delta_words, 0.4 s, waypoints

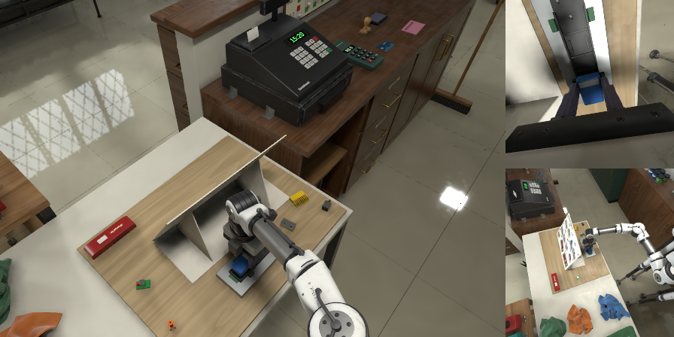R -23 921 477, 1 100 -7, 74 -5 -67, 38. Base. Camera 1004, 0 75 66, 100 0 0

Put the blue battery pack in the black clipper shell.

R left 1 down 11 near 1 tipaway 0 close 38 B500500500
